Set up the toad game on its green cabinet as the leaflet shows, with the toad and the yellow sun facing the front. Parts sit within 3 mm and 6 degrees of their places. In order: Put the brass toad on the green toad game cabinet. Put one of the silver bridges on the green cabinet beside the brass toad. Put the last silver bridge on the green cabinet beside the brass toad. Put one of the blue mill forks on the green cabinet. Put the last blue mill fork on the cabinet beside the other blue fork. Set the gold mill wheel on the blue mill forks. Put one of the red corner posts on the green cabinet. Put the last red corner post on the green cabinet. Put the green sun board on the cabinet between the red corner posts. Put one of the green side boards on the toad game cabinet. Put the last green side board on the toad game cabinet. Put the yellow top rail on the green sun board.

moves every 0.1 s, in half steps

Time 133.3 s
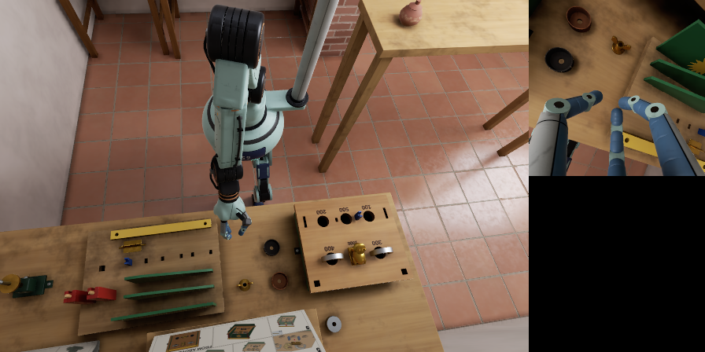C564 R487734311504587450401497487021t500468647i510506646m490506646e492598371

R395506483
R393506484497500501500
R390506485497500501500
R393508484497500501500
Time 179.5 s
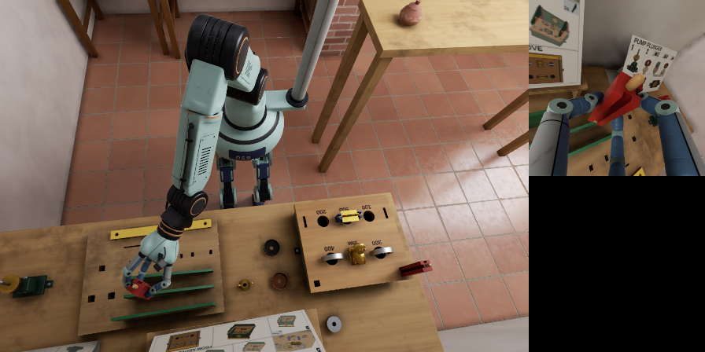C564 R437696268454546424414496550031t500471647i518511645m484511644e485601368

R575498493496518492500
R579502495496518494500
R580504495498520495500
R585506495498522493500t500518493m498490499
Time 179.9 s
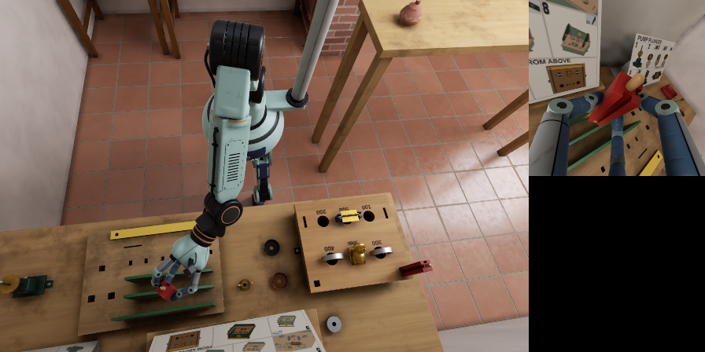C564 R456696267445547431423502563031t500471647i518511645m484511644e494601366

R587508496498524493500
R594510494500528496500
R598512493501530498500
R604516496501532498500
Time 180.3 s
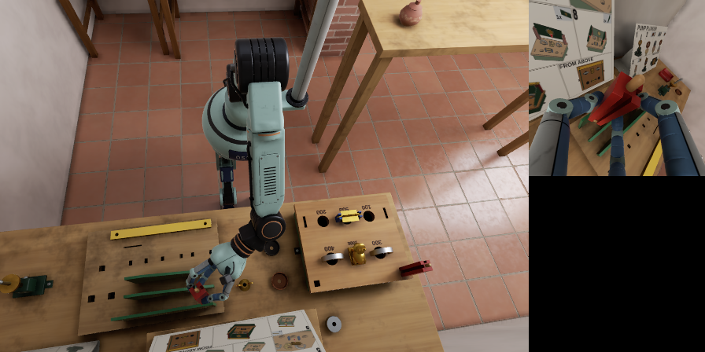C564 R476699266433549444438504578031t500471647i518511645m483511645e505605361

R606520496501534496500
R604526496503536499500
R596530495504536500500
R589534496504536500500
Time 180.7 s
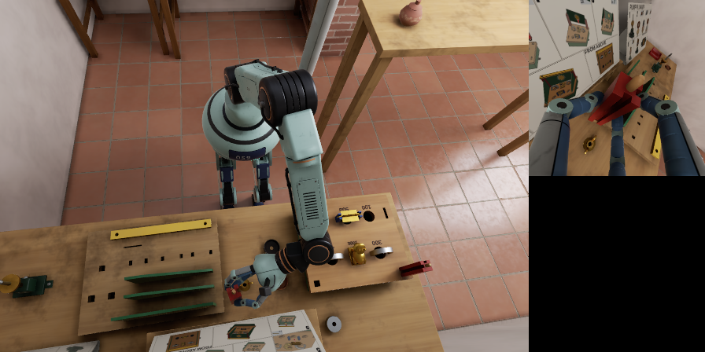C564 R498704266422551465461503592031t500471647i518511645m483511645e520617352

R577534500504534501500
R559532502506528502500
R542528503504522500500
R529522502503516499500
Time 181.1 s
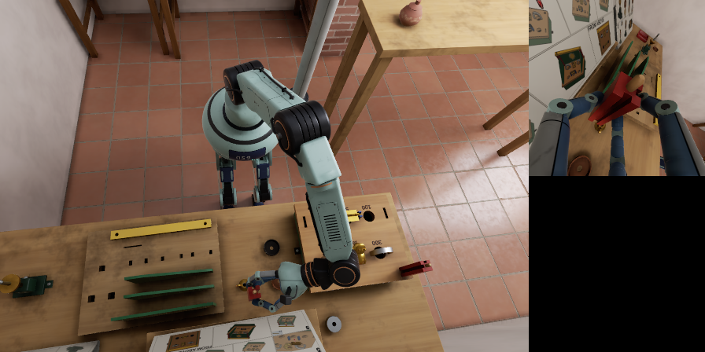C564 R510711267416552483480500598031t500471647i518511645m483511645e529632344

R521516501502512501500
R512510502502506501500
hold
hold
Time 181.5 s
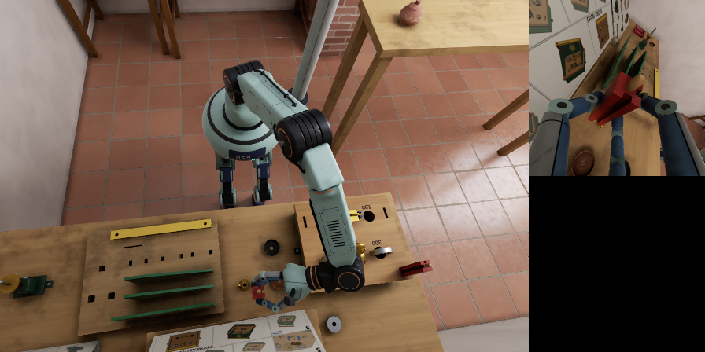C564 R512713268415552487484498599031t500471647i518511645m483511645e531637343

hold
B500501500
B500505500
B499511500
B499517500
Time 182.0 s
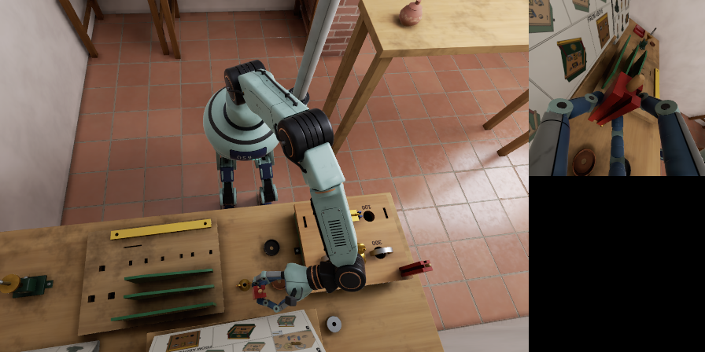C564 R514713268416552487484498599031t500471647i518511645m483511645e533636343

B499521500
B499526500
B499529500
B499532500
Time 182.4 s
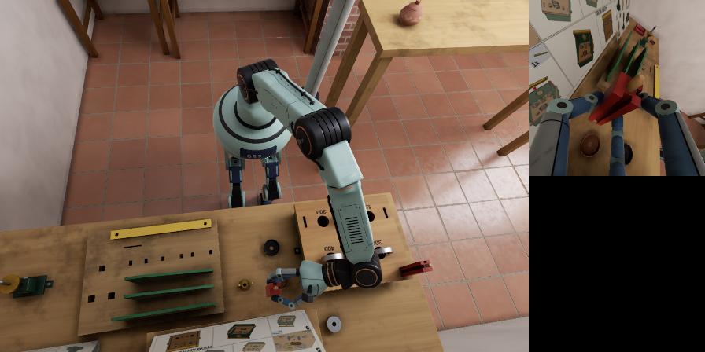C564 R524713270415552487484498599031t500471647i518511645m483511645e544636345

B498535500
B498536500
B498536500
B498535499
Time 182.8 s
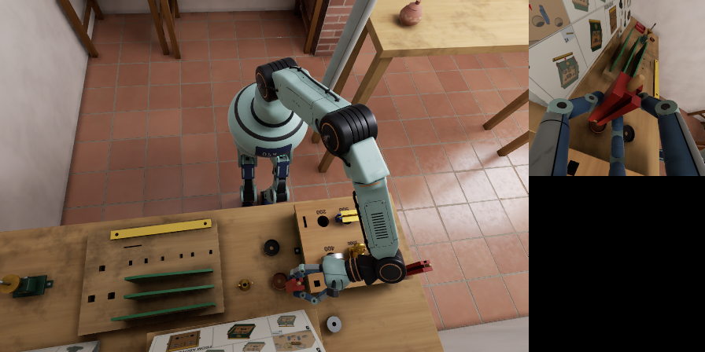C564 R540713273415552487484498599031t500471647i518511645m483511645e559636348

B499534499
B499532500
B499529500
B499525500
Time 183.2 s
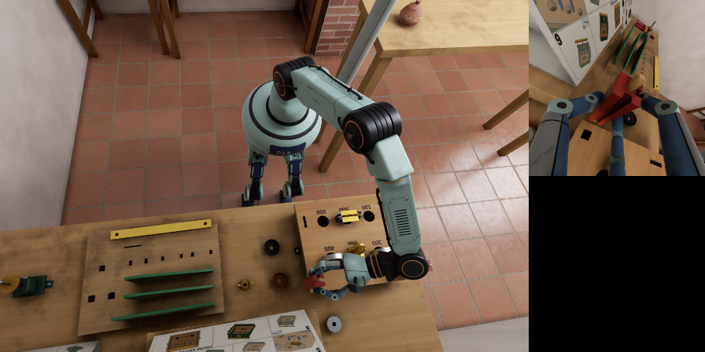C564 R554713275415552487484498599031t500471647i518511645m483511645e573636350

B499520500
B499515500
B499509500
hold
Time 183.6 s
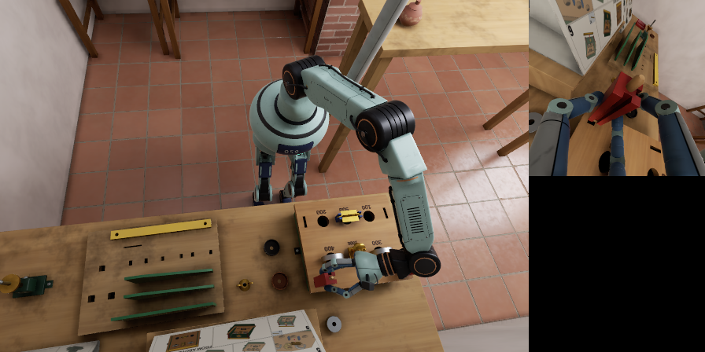C564 R561713277415552487484498599031t500471647i518511645m483511645e580636351

hold
hold
hold
hold
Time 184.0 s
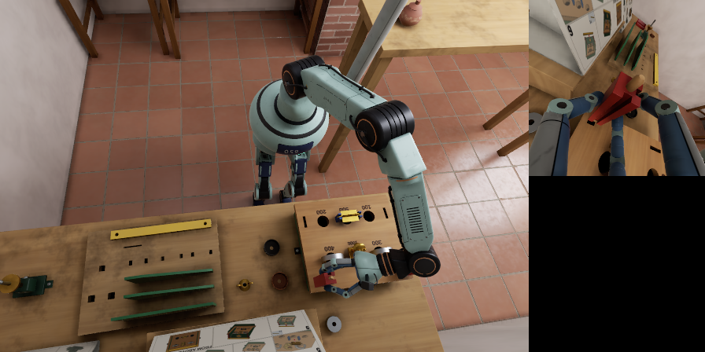C564 R560713277415552487484498599031t500471647i518511645m483511645e580636351

hold
R500504500
R502508501
R504508501498500499500
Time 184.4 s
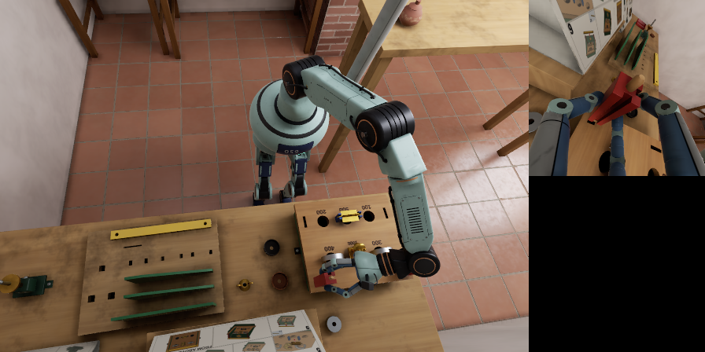C564 R560713277415552487484498599031t500471647i518511645m483511645e580637351

R504508501
R502508501
R502510501
R502510501498500499500
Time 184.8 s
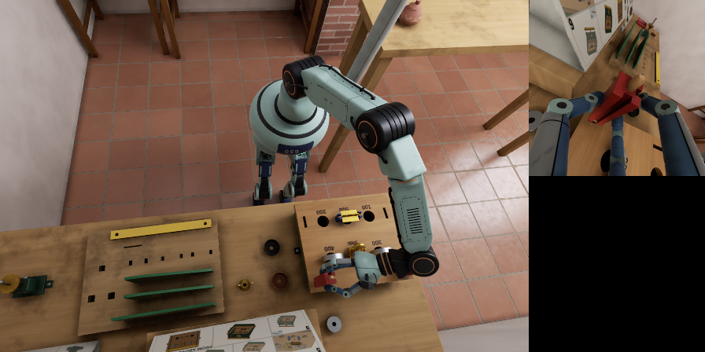C564 R561715277416552487484499599031t500471647i518511645m483511645e580638351

R502510501
R502510501
R502510501
R500510500
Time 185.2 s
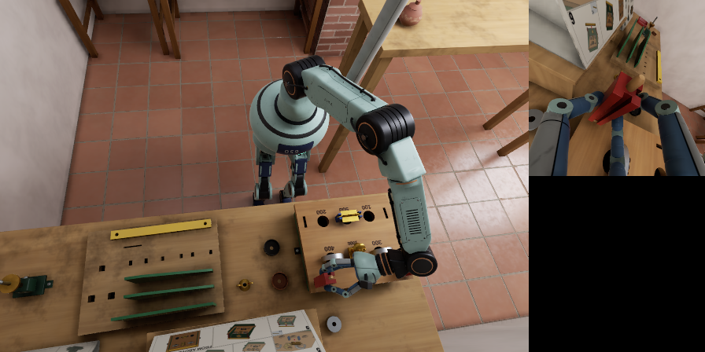C564 R561718277416552486484500599031t500471647i518511645m483511645e581639351

R500510500
R500510500
R500508500
R500508500
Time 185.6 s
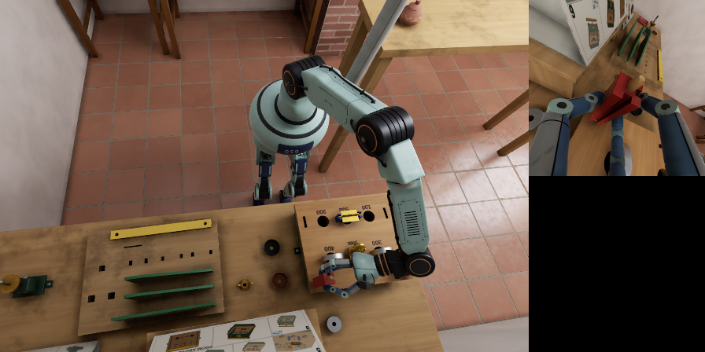C564 R561720277416552486484500599031t500471647i518511645m483511645e581640350

R500510500
R500510500
R500508500
R500506500
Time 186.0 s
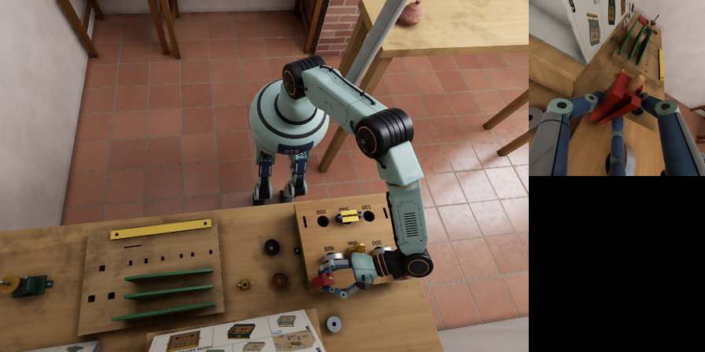C564 R561721277416552486484500599031t500471647i518511645m483511645e581641349

hold
hold
hold
R501498503t500510496i499496499m500496499
Rt500501500i500499500m500499500
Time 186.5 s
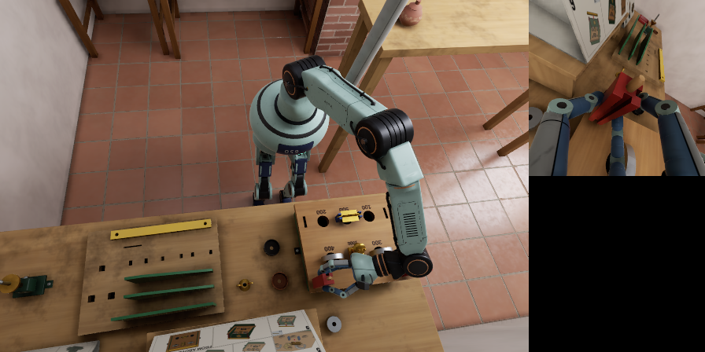C564 R561722277416552486484500599031t500471647i518512645m483511645e581641349

Rt500498500i502501500m498501500
Rt500496500i504501500m496502500
Rt500492500i511505501m488506501
Rt500489499i516507501m484508501
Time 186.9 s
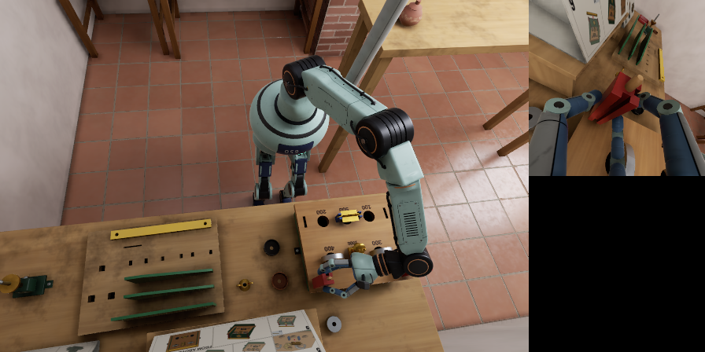C564 R561722277416552486484500599040t500466647i521513645m479513645e581641350

Rt500494499i512506501m487506501
Rt500499499i507504501
R502498501t500507500i497498501m503498501
R512492502t500512500i492495501m508495501
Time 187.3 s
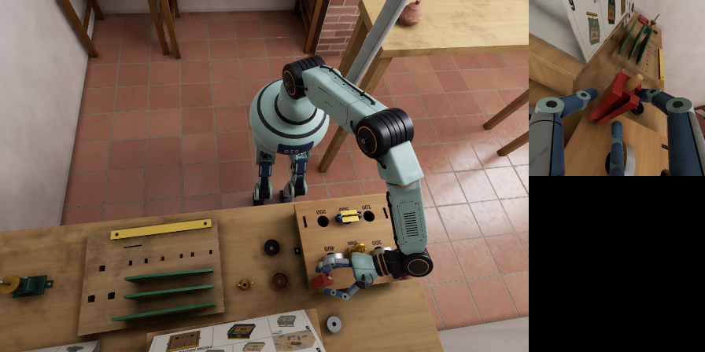C564 R561722277416552486484500599060t500461646i533519646m468519646e581641350

R526484505t500506500i497498500m503498500
R538470507500498500500t500504499i494496498m506496498
R540456508498498499500t500504500i497498500m503498500
R527428508497496497500t500505499i494497499m506497499
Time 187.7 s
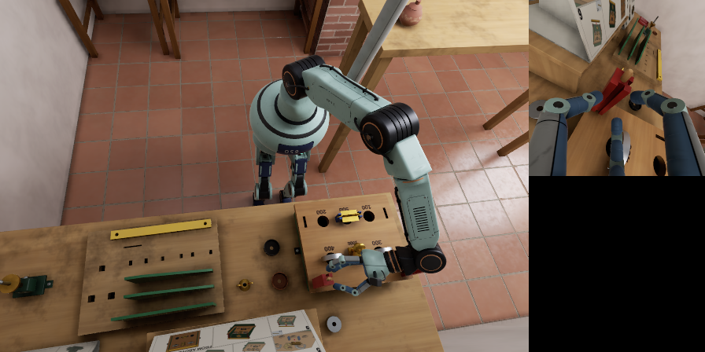C564 R569716279416552485483501599044t500469646i526515646m474515646e584638352

R504408508497494497500t500509498i490494497m510494497
R464414506497496497500t500499500i500501500m499500500
R430434500500498496500t500503500i496498499m504498499
R407464493503502497500t500497501i505503502m495503502
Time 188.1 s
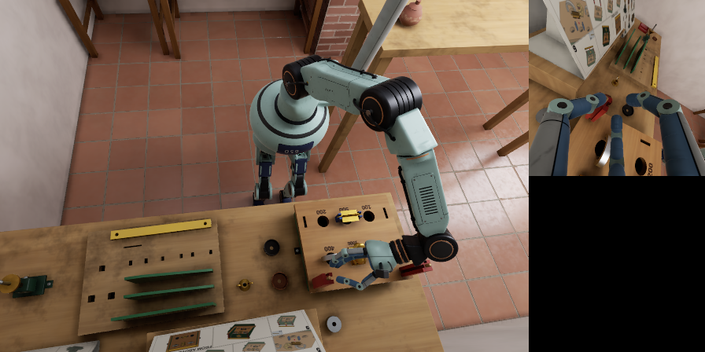C564 R562698280418554481479503598034t500473646i521512645m479512645e578624359

R395488489505504498500t500499501
R390508485503504497500
R391518483503502497500
R395524483503502497500
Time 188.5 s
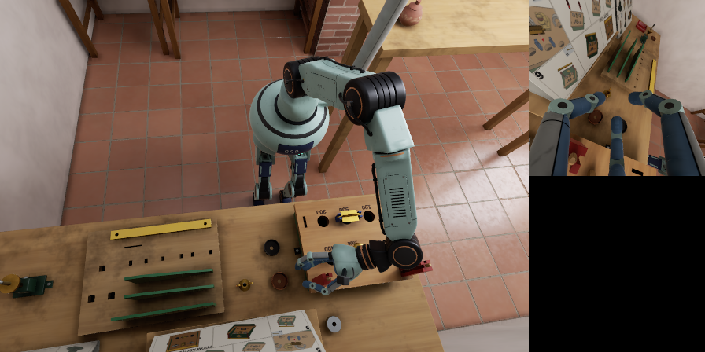C564 R542698277419557485482501598039t500472646i524514646m476514646e566620357

R397524479
R395528478501502498500
R395530478500500496500
R398528477500500496500
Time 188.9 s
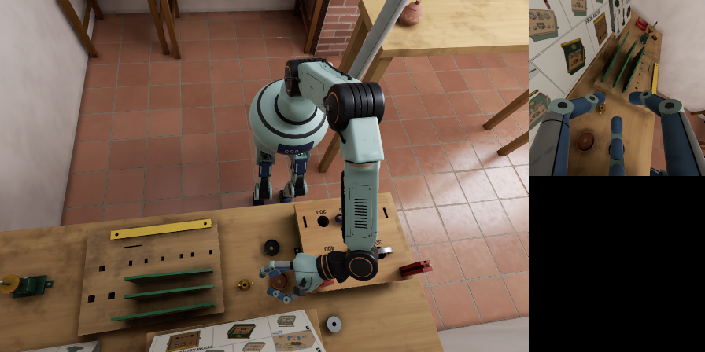C564 R516705272420559487483500599040t500472647i524514646m476514646e556623353

R397526479
R394528480501500498500
R396526481501500498500
R395528483501500498500
